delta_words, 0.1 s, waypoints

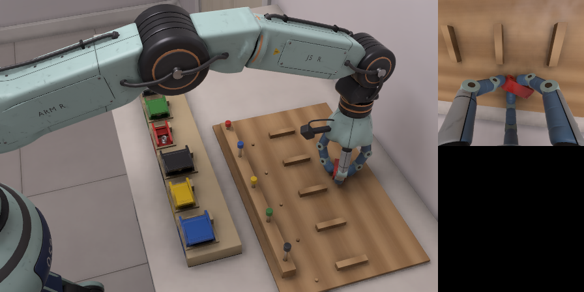R 243 766 655, -3 99 -15, 23 15 96, 25, tips 0 -20 146, 18 10 146, -19 11 146. Base. Camera 794, 0 73 69, 100 0 0

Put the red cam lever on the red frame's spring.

R left 1 up 22 tipaway 1 close 15t500504498i494498498m507498497 B500500500
